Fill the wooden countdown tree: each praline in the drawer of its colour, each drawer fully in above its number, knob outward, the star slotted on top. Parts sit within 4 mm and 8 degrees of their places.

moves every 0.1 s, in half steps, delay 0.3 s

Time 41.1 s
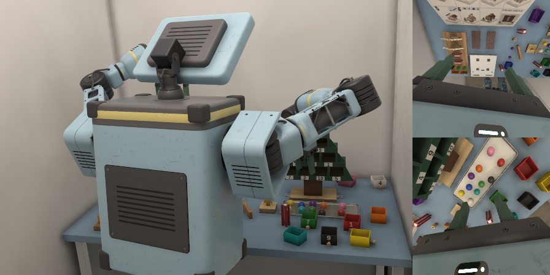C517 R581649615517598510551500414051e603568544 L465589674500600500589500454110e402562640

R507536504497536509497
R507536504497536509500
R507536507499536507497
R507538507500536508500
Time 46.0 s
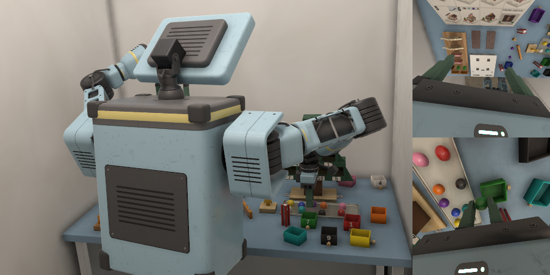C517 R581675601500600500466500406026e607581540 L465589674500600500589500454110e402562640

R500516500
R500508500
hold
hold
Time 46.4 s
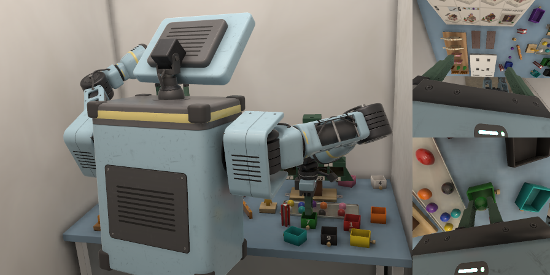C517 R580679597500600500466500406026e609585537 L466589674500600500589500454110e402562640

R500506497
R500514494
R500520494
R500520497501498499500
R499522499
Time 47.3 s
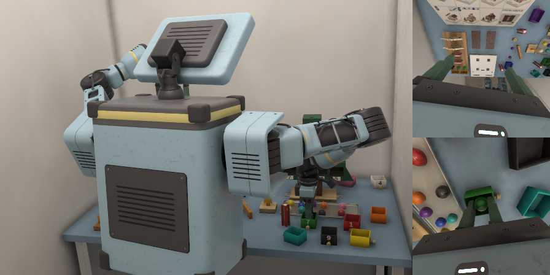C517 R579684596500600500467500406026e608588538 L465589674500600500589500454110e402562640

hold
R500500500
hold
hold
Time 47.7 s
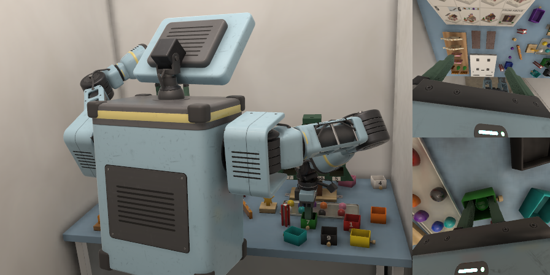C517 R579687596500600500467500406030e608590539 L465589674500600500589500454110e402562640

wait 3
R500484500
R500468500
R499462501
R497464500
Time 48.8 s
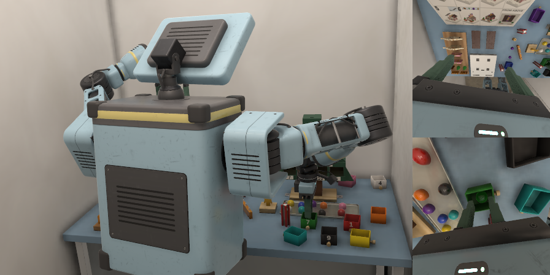C517 R579678597500600500467500406030e609585536 L465589674500600500589500454110e402562640

R498502496498474493500
R498500496498470493500e495490511
R500500497498468490500
R500502497500466489505
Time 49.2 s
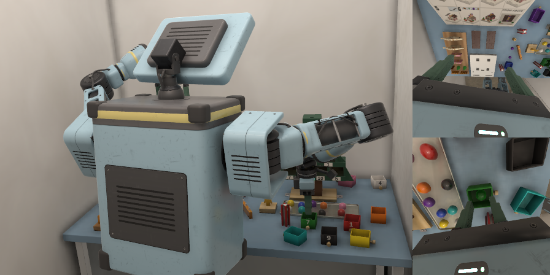C517 R579676596504600500481500402035e609584537 L465589674500600500589500454110e402562640

R497504494501464490500e500506500
R498500493500466492500e505514491
R498500493501466490503
R500500494501464490505
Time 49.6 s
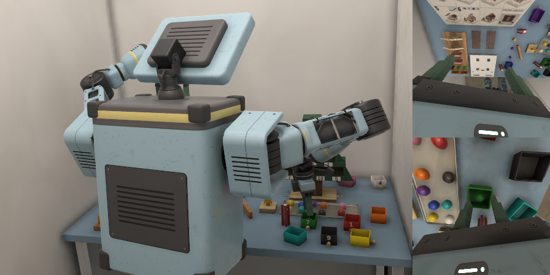C517 R579676595511599501506500400040e608583538 L465589674500600500589500454110e402562640

R498498496503464491500
R498500493503466491503
R498502493505466491500e504506487
R498502496505464491503e508516480
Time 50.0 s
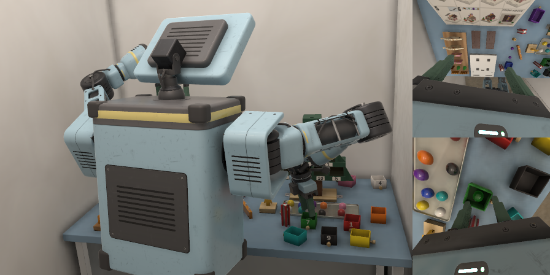C517 R578676594517598506533500405045e609583537 L465589674500600500589500454110e401562640

R500502494505464491500
R498502493505466491500
R498500496507466493500e509510476
R498498496507466493505e512518470
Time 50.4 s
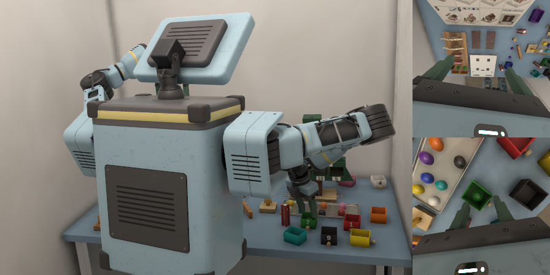C517 R578677592521597514556500417051e610585534 L465589674500600500589500454110e402562640

R498500493507464493500
R498502493507464493503
R498502496508466494500e508512469
R497502497507466496500e509520462
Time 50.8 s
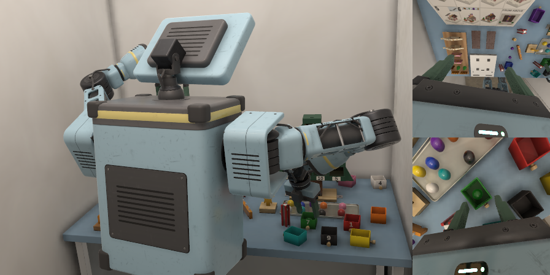C517 R577677591521595525576500435056e612588528 L465589674500600500589500454110e402562640

R497502497508470497500
R498502496508472497503
R498508496506478497500
R499516499504484498500e501516484
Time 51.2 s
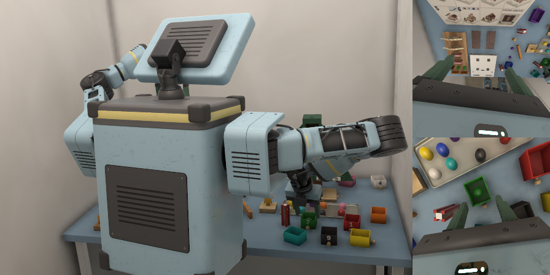C517 R577677591517592535590500455059e614590521 L465589674500600500589500454110e401562640

R502532504e500530492
R506540505
R502536507
R500524508
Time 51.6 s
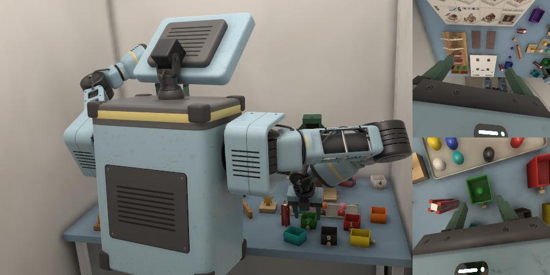C517 R577680590514591540594500467062e614594517 L465589674500600500589500454110e401562640

R499512504
hold
hold
R500500500500500500495
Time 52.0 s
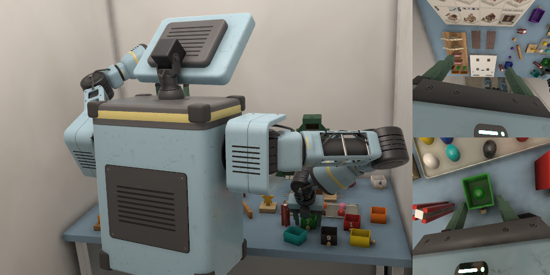C517 R577686592514591540594500467062e613597520 L465589674500600500589500454110e402562640

hold
R500500500500500500495
R500500500500500500495
hold
R500500500500500500495
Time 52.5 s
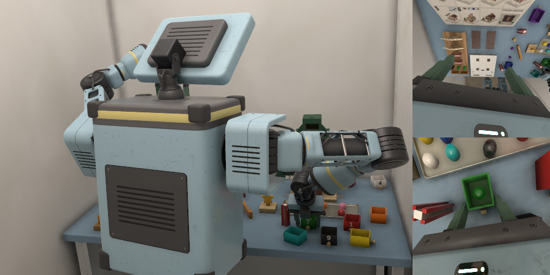C517 R577686592514591540594500467056e613597520 L465589674500600500589500454110e402562640

hold
R500500500500500500495
hold
R500500500500500500495
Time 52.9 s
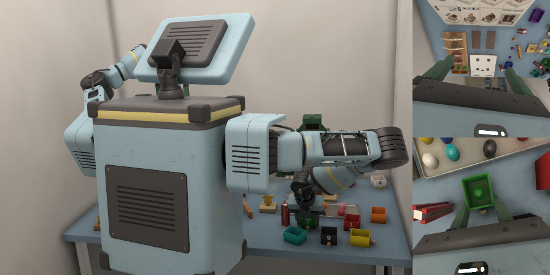C517 R577686592514591540594500467049e613597520 L465589674500600500589500454110e402562640

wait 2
R500486500
R500472503
R502460504
R503452506
R499446513
R494444524500498500500
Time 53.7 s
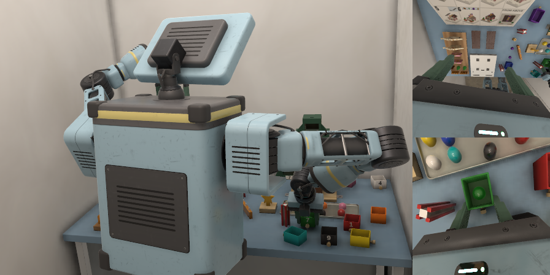C517 R577682592514591540594500467049e614594518 L465589674500600500589500454110e401562640

R487456546
R481468567500496500500
R474476580500496500500
R473478584500496500500e475482579
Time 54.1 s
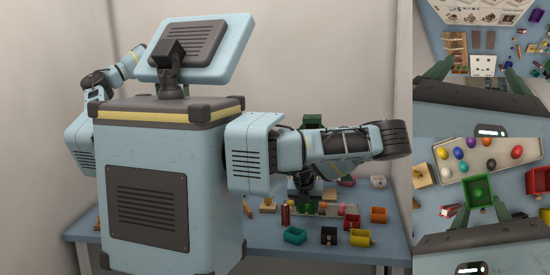C517 R577671596514590540595500468049e614589521 L465589674500600500589500454110e402562640

R473478581501496499500
R477478577501496499500
R478478573501496501500
R482480568
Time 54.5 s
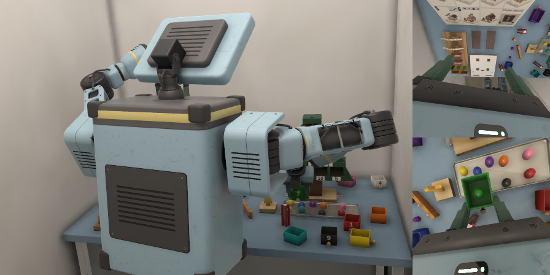C517 R571666613513591540595500470049e609586537 L465589674500600500589500454110e402562640

R490486560500498500500
R500494552
R504500545
R507502537
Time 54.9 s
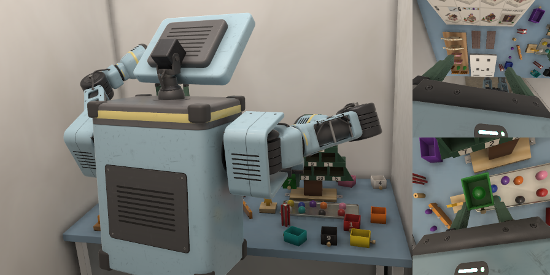C517 R567662628511591541596500472049e603585548 L465589674500600500589500454110e402562640

R506502528
R503500523
R502500513
hold
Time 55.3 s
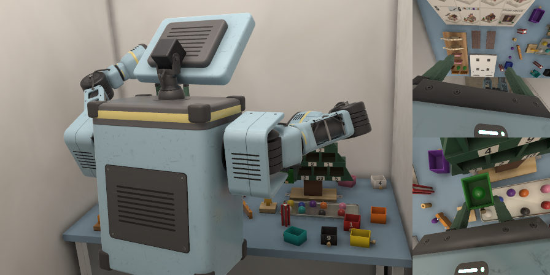C517 R568661637511591541596500473049e600586553 L465589674500600500589500454110e402562640

hold
hold
hold
hold
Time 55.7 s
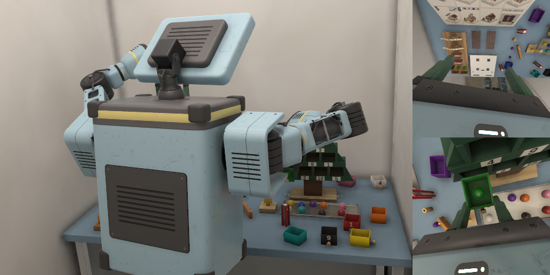C517 R569662640511590541596500473049e599586554 L465589674500600500589500454110e401562640

R501500499
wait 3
R500500503
R502500507503500500500
R502498510
R502498510
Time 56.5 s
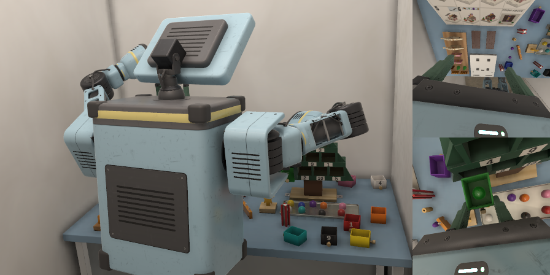C517 R569662640512590541596500473049e599586554 L465589674500600500589500454110e401562640

R502498510
R502500510
R503500511
R503500511
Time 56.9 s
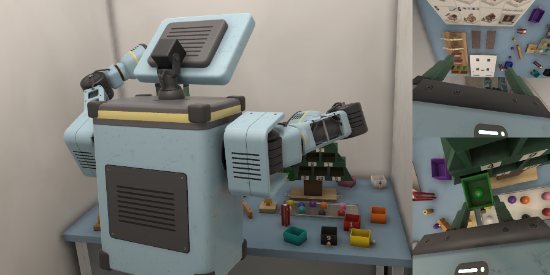C517 R569661642512590542596500473049e599586555 L465589674500600500589500454110e401562640

R503500511
R505502510
R505502510
R502500510
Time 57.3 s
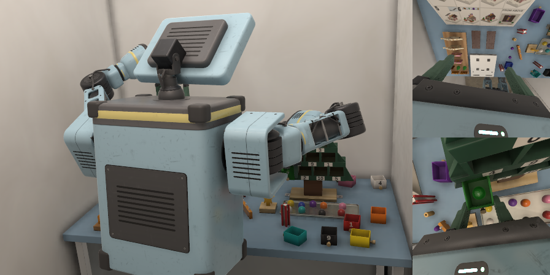C517 R570661644511590542596500473049e598587556 L465589674500600500589500454110e401562640

R502500510
R503500511
R503500511
R503500511
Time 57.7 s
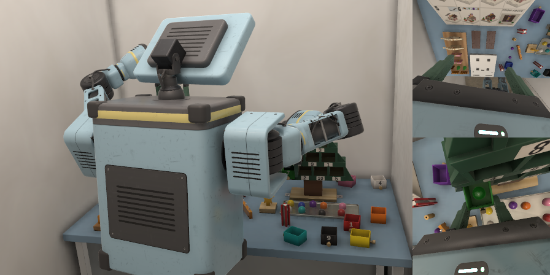C517 R571661646512590542596500473049e597587558 L465589674500600500589500454110e402562640

R503500511
R503500511
R505500510
R503500508
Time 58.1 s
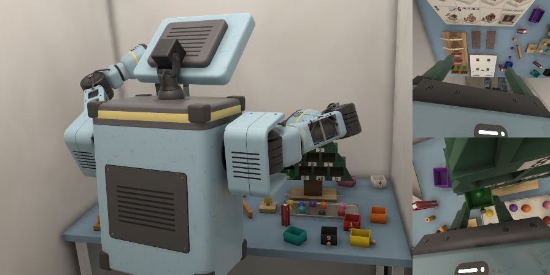C517 R571661648512590542596500473049e595587559 L465589674500600500589500454110e402562640

R503500508
hold
hold
hold
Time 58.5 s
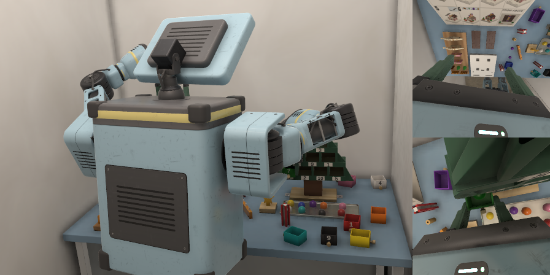C517 R572661650512590542596500473049e595588560 L465589674500600500589500454110e402562640

R500500500500500500514
R500500500500500500507
hold
hold
R500500497
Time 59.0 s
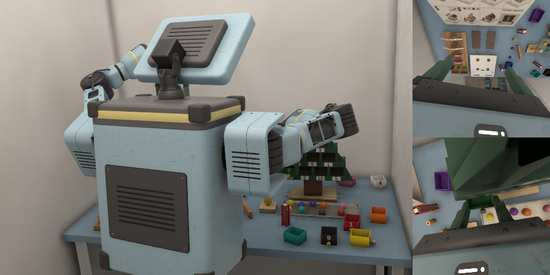C517 R572661651512590542596500473058e595588560 L465589674500600500589500454110e402562640

R500500494504500498500
R500500492507500498500
R498500490507500498500e507492490
R497500492504500498500
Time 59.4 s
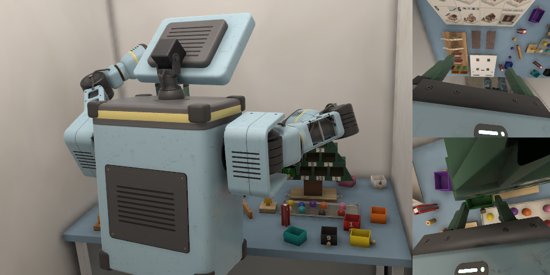C517 R572661650512590542596500473056e595588559 L465589674500600500589500454110e401562640

R497500492504500498500
R497504489504500498500
R500502489507500498500
R498500490507500498500
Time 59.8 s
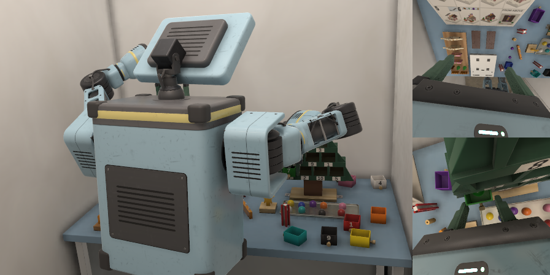C517 R572661649513588547596500473056e596587557 L465589674500600500589500454110e402561640

R498502490504500498500
hold
R500500497
R500500500500500500495
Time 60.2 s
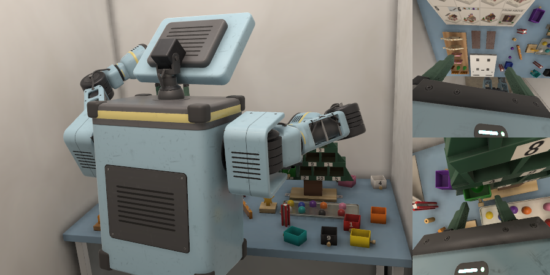C517 R571661646514585550596500473056e598587555 L466589674500600500589500454110e402562640

R500500500
R500500500500500500495
R500500500500500500495
R500500500500500500495
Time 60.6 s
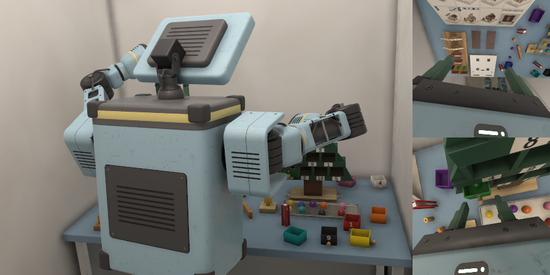C517 R571662646514585551596500473051e598587555 L465589674500600500589500454110e402562640

R500500500500500500495
R500500500500500500495
R500500500500500500495
R500500500500500500495
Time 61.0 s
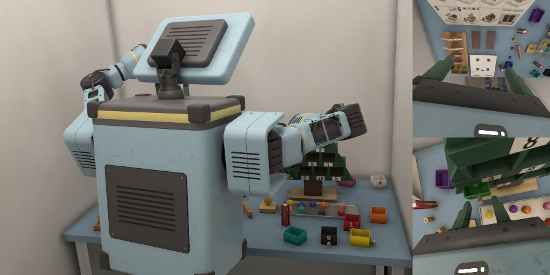C517 R571662646514585551596500473041e598587555 L465589674500600500589500454110e402562640

R500500500500500500495
R500500500500500500495
R500500500500500500495
R500500500500500500495
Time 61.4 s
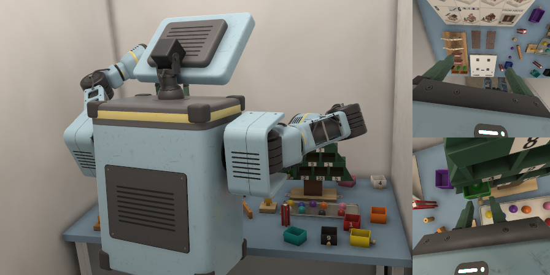C517 R571662646514585551596500473031e598587555 L465589674500600500589500454110e402562640

R500500500500500500496
hold
R500500503
R502500507
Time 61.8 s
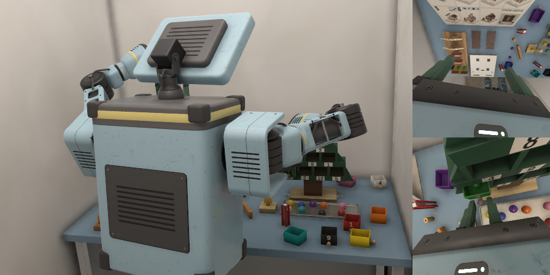C517 R571662646514585551596500473022e598587555 L465589674500600500589500454110e402562640

R502500510
R502500510
R502500510
R502498510
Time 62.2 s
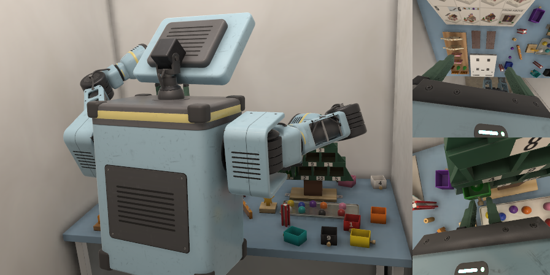C517 R572662647514585551596500473022e598587556 L465589674500600500589500454110e402562640

R502498510
R502500510
R502502510
R502502510
